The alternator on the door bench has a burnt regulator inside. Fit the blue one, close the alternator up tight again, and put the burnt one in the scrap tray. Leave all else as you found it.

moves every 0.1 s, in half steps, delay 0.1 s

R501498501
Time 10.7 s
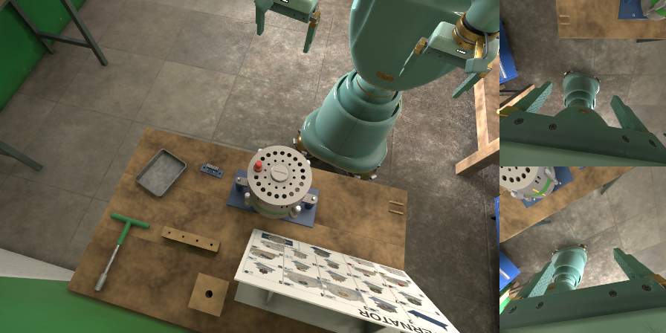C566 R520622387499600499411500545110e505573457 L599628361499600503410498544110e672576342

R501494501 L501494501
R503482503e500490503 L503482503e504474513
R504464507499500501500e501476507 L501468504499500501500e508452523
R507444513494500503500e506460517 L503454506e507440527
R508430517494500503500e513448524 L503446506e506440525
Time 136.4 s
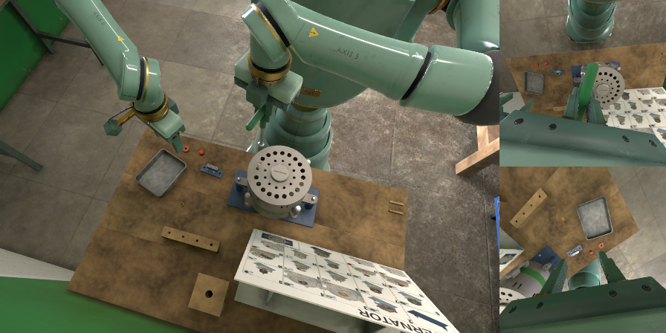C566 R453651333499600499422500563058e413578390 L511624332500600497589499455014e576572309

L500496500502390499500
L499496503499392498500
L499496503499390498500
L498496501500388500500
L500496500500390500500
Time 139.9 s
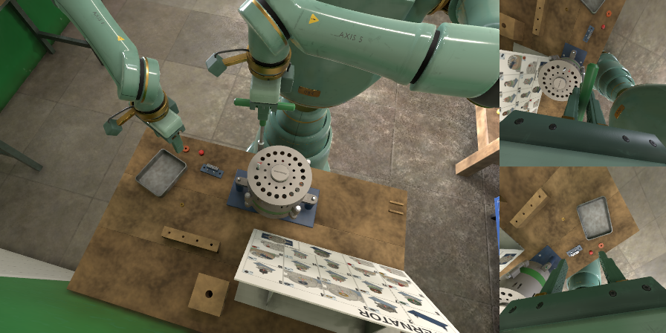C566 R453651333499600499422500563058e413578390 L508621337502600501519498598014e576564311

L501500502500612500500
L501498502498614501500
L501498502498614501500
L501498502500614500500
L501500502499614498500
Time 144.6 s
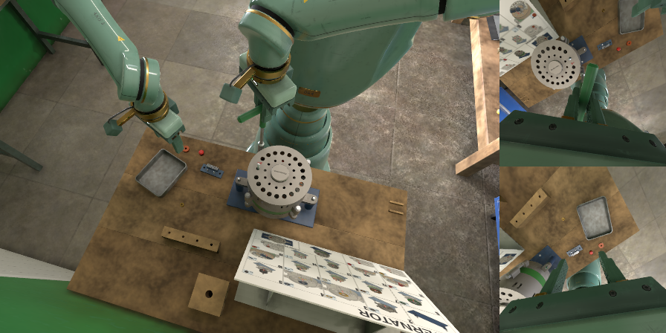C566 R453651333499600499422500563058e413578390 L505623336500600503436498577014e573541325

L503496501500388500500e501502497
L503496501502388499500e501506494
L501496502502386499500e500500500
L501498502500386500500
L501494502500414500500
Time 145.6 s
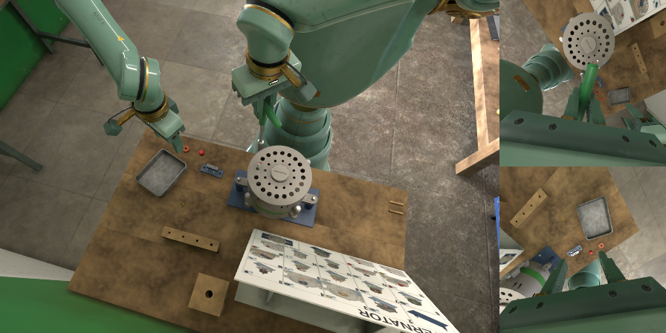C566 R453651333499600499422500563058e413578390 L504621332497600501412498453014e573537328

L500500500500614500500
L500498500500614500500
L501498502500612500500
L501500502500614500500
L498500501500614500500
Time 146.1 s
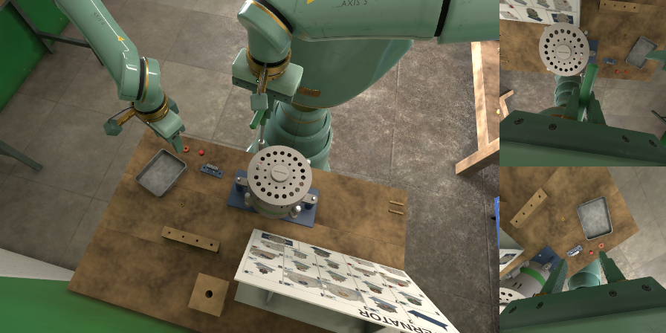C566 R453651333499600499422500563058e413578390 L504621335499600503411498546014e576549318

L498498501500614500500
L499498503500612500500
L502500503498612501500
L501500502498614501500
L499498503500614500500e494558487
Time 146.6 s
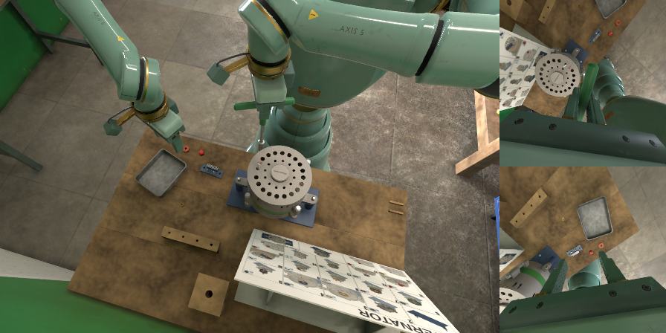C566 R453651333499600499422500563058e413578390 L507621337502600502494498600014e576562312

L499498503499612498500e496548490
L501500502498612501500
L501500502498614501500
L501498502500614500500
L501498502499614498500
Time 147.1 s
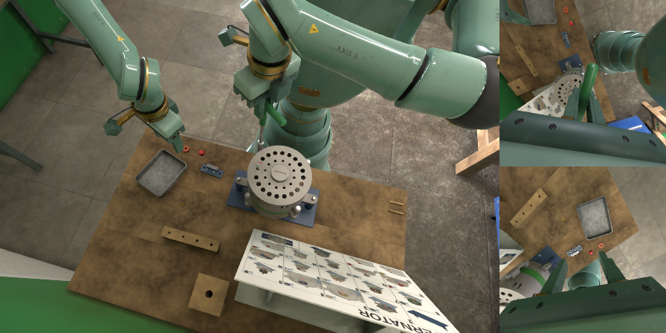C566 R453651333499600499422500563058e413578390 L510621336502600499582499557014e575575309

L501500502500614500500e489552502
L501500502500614500500
L501498502498614501500
L501498502498614501500e495526503
L501498502500612500500e498508501
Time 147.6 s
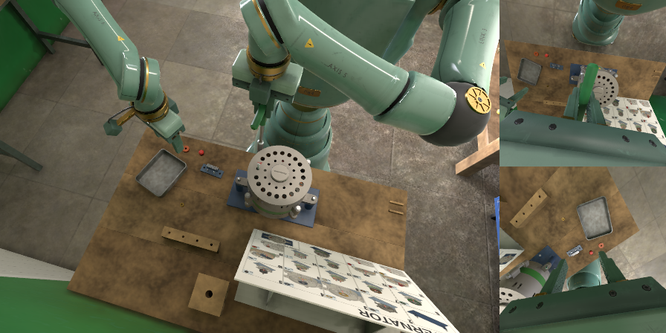C566 R453651333499600499422500563058e413578390 L510621333500600497591499458014e573587310

L503498501500614500500e500498500
L502498499500606500500e502498499
L502498499500592500500e502498499
L500498500500574500500e500500500
L501498502500554500500
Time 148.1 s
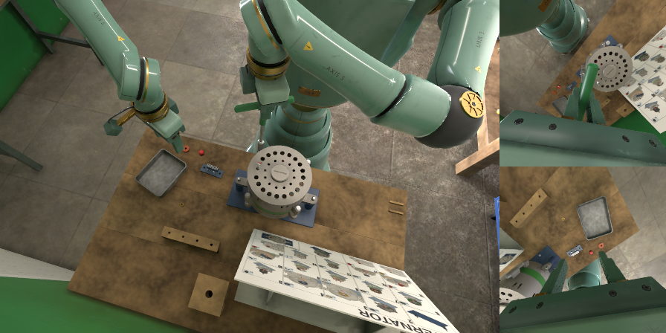C566 R453651333499600499422500563058e413578390 L508621331498600498517499402014e572589310

L501498502500534500500
L501498502500516500500
hold
hold
hold
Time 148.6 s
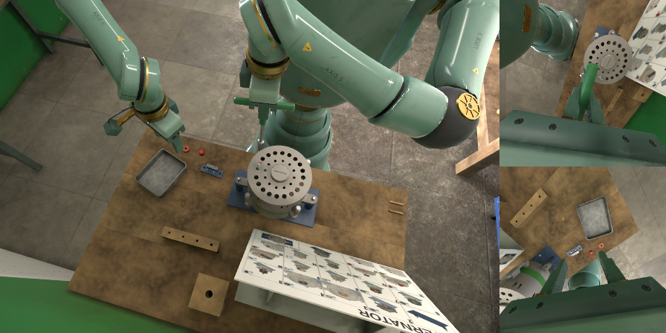C566 R453651333499600499422500563058e413578390 L507621331498600499489499401014e572590310

L503502501
L503506501
L502510499
L500510500500496500500
L501506502500460500500
L501500502500416500500
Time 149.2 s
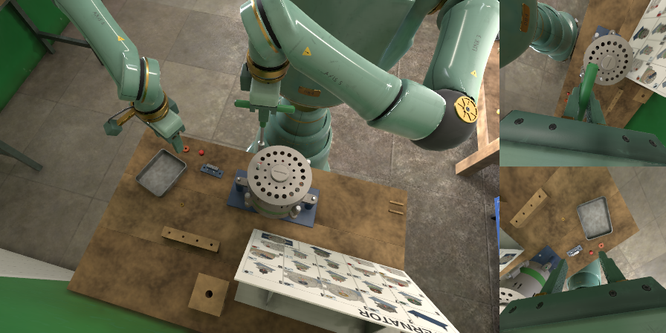C566 R453651333499600499422500563058e413578390 L507623330498600499490498401014e572591310

L499496503500390500500
L499496503500386500500
L499496503500388500500
L501496502500386500500e506448501
L501494502500388500500
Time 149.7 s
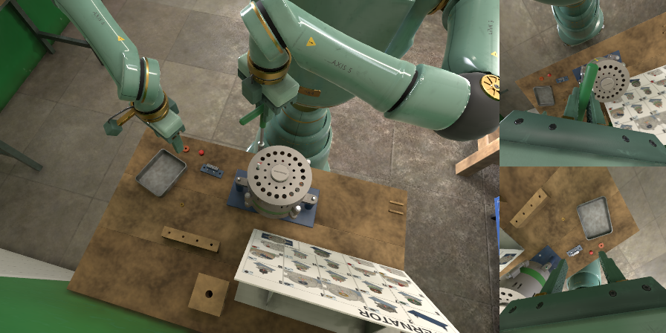C566 R453651333499600499422500563058e413578390 L510624332499600498572499431014e575580309

L501494502500388500500
L501496502500386500500
L501496502499386498500
L500496500499386498500
L500496500499388498500
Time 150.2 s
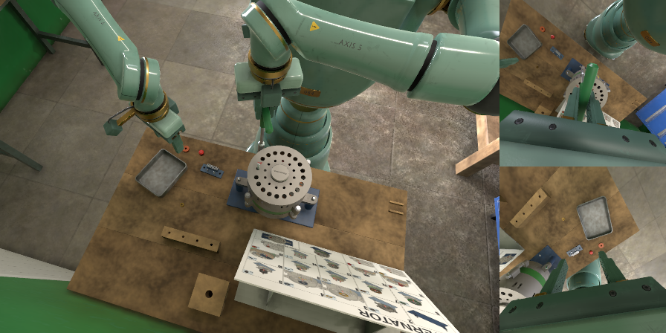C566 R453651333499600499422500563058e413578390 L511623335502600498596499526014e577566311

L500496500500386500500
L500496500500388500500
L500496500499386498500
L500498500499388498500
L500498500499386498500
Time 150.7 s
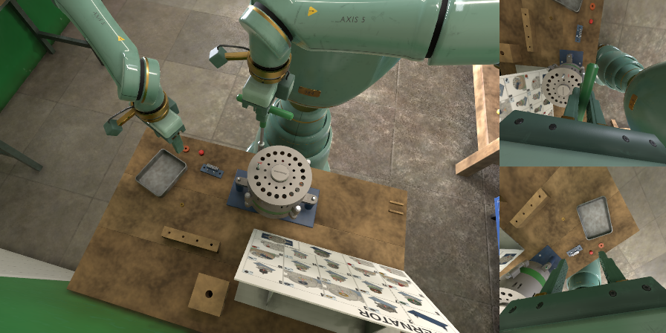C566 R453651333499600499422500563058e413578390 L508623337502600501528498596014e576552316

L500498500499386498500
L503496501500388500500
L503496501500388500500e492466529
L503496501499386498500e495484515
L503496501499384498500e496496505
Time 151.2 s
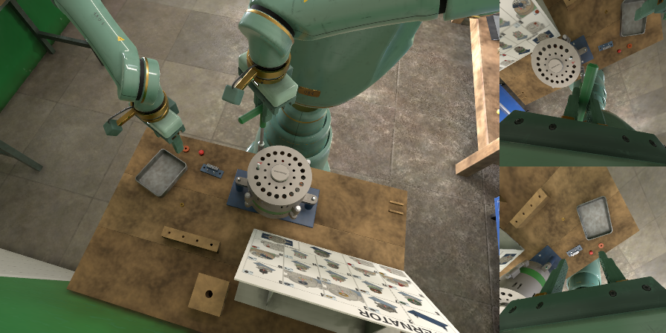C566 R453651333499600499422500563058e413578390 L505623336500600503432498574014e573540325

L503496501500388500500e500500500
L503496501500388500500e500500500
L503496501500386500500e497494507
L503496501500390500500e495486515
L503494501500428500500
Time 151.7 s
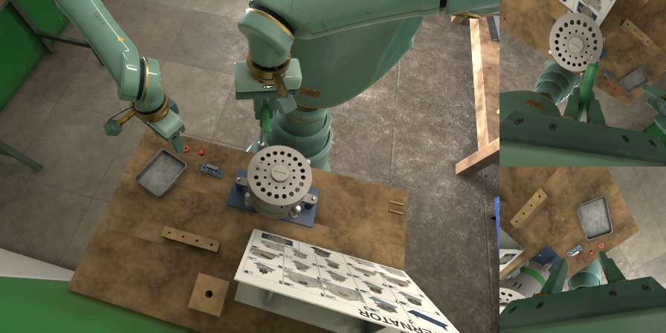C566 R453651333499600499422500563058e413578390 L504623333497600502402498479014e573539325

L501488502500470500500
L501486502
L501490502500532500500
L500494500500578500500
L500498500500606500500
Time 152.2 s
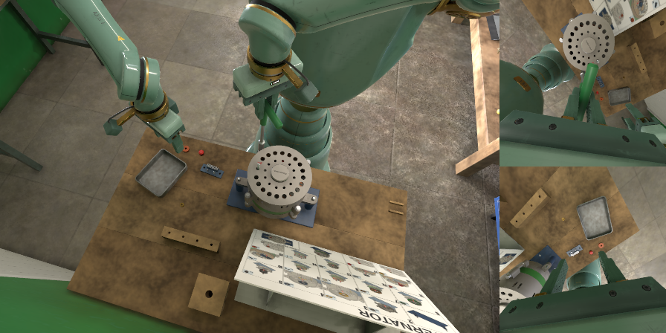C566 R453650333499600499422500563058e413578390 L505621332497600501410498456014e574538327

L500498500500614500500
L501498502499614498500
L501498502499614498500
L498500501500612500500
L500500500500612500500
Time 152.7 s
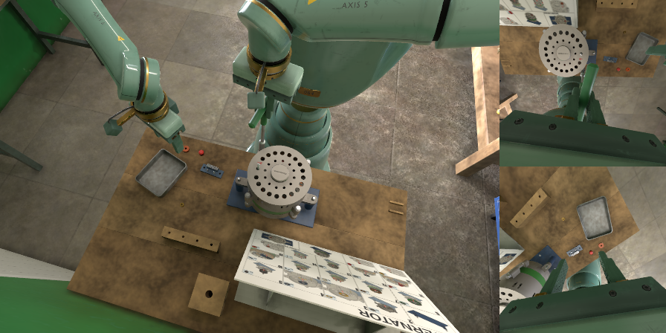C566 R453651333499600499422500563058e413578390 L505621336500600503415499552014e576550317

L500500500500612500500
L499500503500614500500
L500498504500614500500
L499498503500614500500
L501498502500614500500
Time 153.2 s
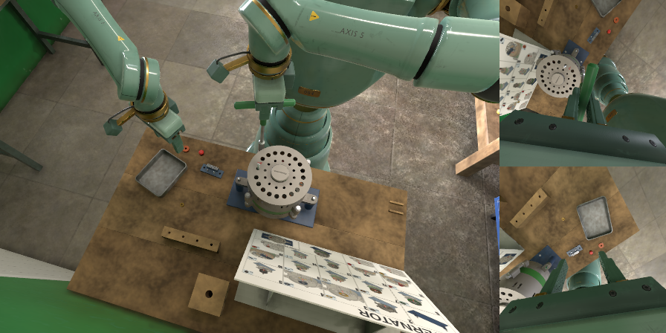C566 R453651333499600499422500563058e413578390 L508621337502600502500498600014e576564311

L501500502500614500500
L501500502498612501500
L499498503498612501500
L499498503499612498500
L501498502499612498500e491552501
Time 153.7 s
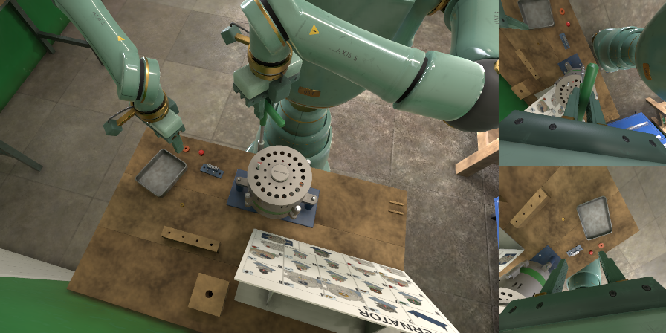C566 R453651333499600499422500563058e413578390 L510621336502600499586499551014e575576309

L501500502500614500500
L503500501500614500500
L501500502500614500500e490532504
L501498502500614500500e498514501
L501498502498614501500e500502500
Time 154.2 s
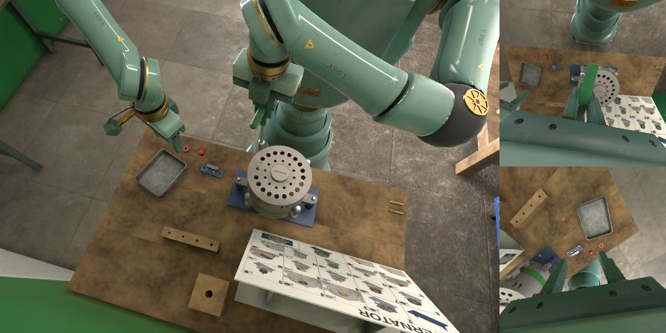C566 R453651333499600499422500563058e413578390 L511621332500600497588498453014e573588310

L501498502498612501500e500496500
L501500502500604500500e502498499
L502498499500588500500e500500500
L502498499500568500500
L502498499500550500500e500502500
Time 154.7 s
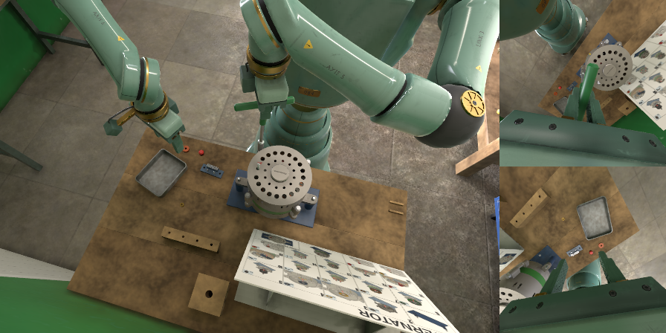C566 R453651333499600499422500563058e413578390 L508621331498600498513498401014e573588310

L500498500500528500500
hold
L501498502500502500500
hold
hold
hold
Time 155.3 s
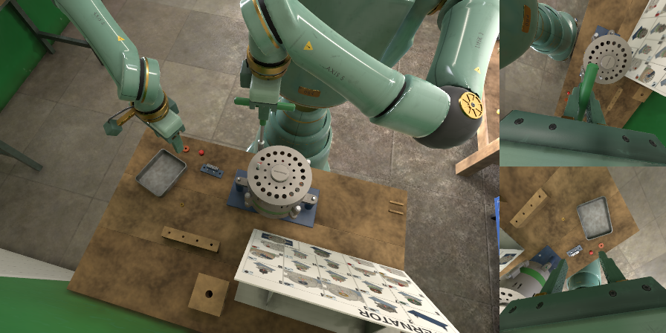C566 R453651333499600499422500563058e413578390 L507621330497600498489498401014e572589310

L501500502
L501502502
L501506502
L501508502
L501506502500470500500
L501502502500426500500
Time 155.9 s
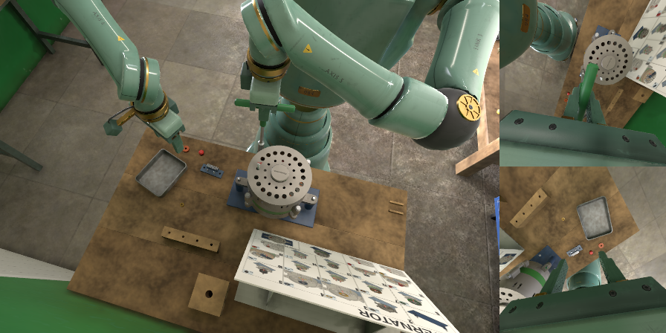C566 R453651333499600499422500563058e413578390 L507623331497600498491498400014e573590310

L501498502500398500500
L501496502500392500500
L501496502500392500500
L501496502500392500500e506454501
L501496502500390500500
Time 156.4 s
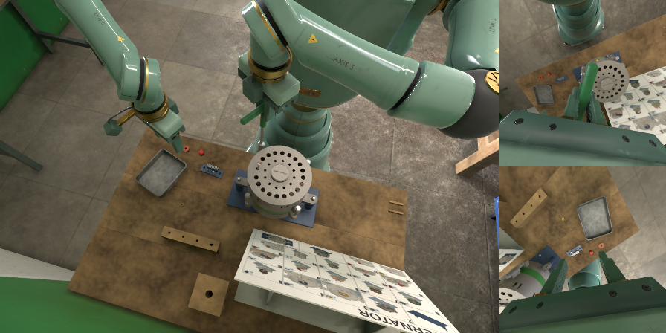C566 R453651333499600499422500563058e413578390 L510623332499600497573499432014e575579309

L501498502499390498500
L501498502501390497500
L500498500499392498500
L500496500500392500500
L500496500500392500500
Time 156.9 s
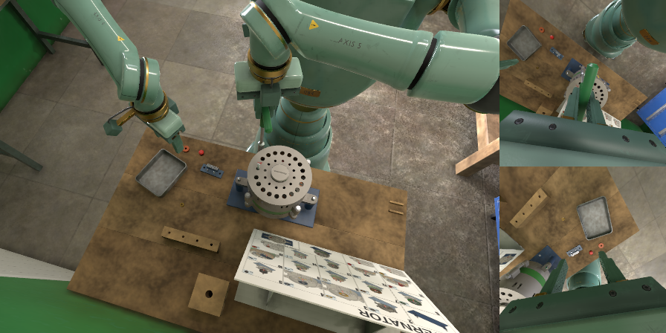C566 R453651333499600499422500563058e413578390 L511623335502600498597499524014e577567310

L500496500499390498500
L501496502499390498500
L501496502499392498500
L502496499499392498500
L502496499500392500500
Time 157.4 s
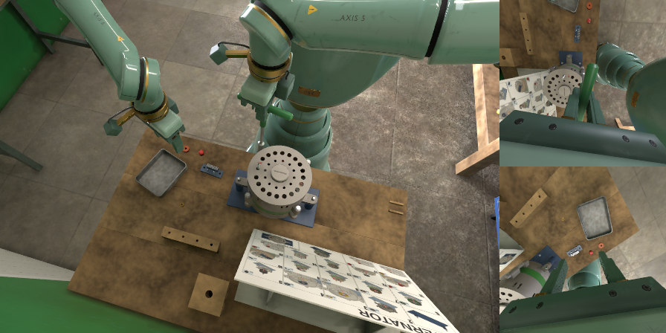C566 R453651333499600499422500563058e413578390 L509623337502600501533498594014e576553315

L502496499499392498500
L501496502499390498500
L500498500499392498500
L502498499500392500500e492476521
L502496499500392500500e499494506
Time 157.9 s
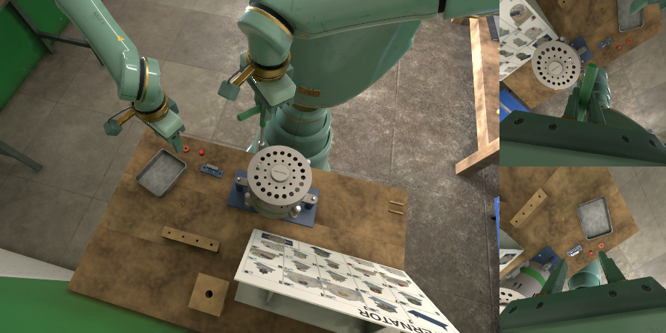C566 R453651333499600499422500563058e413578390 L505623337501600503440498580014e574541324

L503496501500422500500e500500500
L501498502500466500500
hold
hold
L500490500
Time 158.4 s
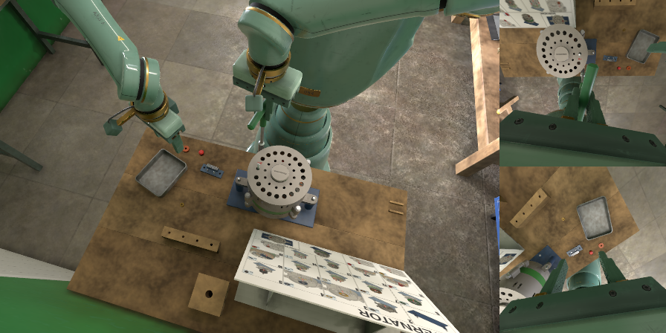C566 R453651333499600499422500563058e413578390 L504623335499600503411498546014e573540325

L500478500500508500500
L500456500500542500500
L498442501500582500500
L498438501500604500500
L499444498499608498500
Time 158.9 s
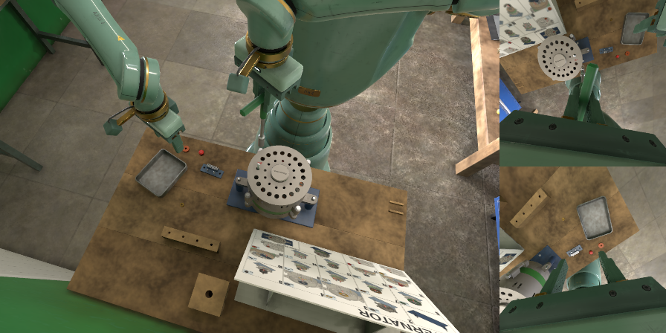C566 R453651333499600499422500563058e413578390 L505613336500600503436498577014e576541323

L498460489499608498500
L496480479500608500500
L496494472500608500500
L495500470500608500500
L493500471500608500500
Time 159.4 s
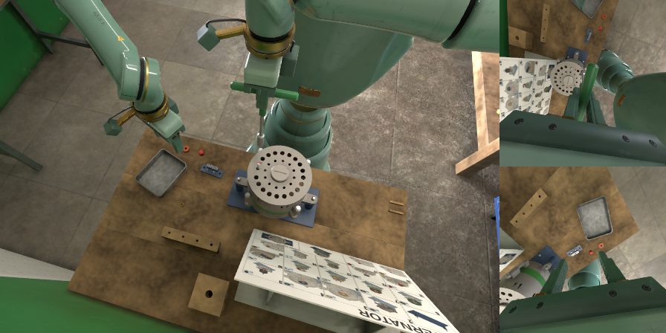C566 R453651333499600499422500563058e413578390 L507606332503600501528498596014e578551316

L493500471500608500500
L495500470498610501500
L496500472498610501500
L493500471500608500500
L493500471499606498500
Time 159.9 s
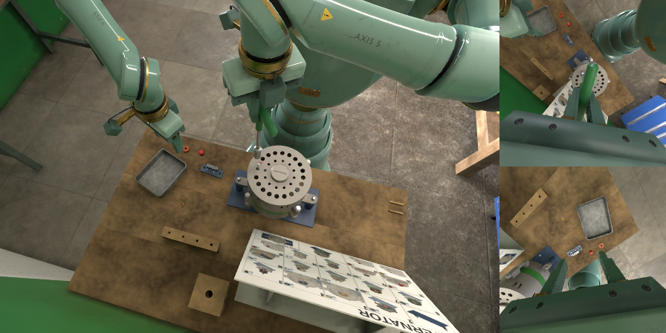C566 R453651333499600499422500563058e413578390 L508607322502600498595498530014e576566311

L492498469498608501500
L494498468498608501500
L494502468500608500500e489526502
L494504468500608500500e492510503
L492506469498610501500e492508503
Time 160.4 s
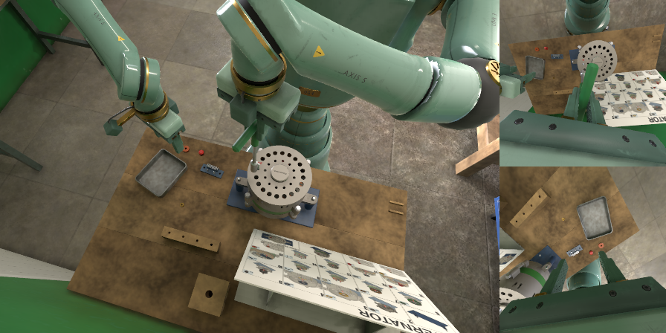C566 R453651333499600499422500563058e413578390 L506607310500600497578498438014e572576311

L493510471498608501500e492514503
L495516473500602500500e492514503
L497516473500592500500e494514502
L497512481500568500500e498508501
L498506489500542500500e497508502
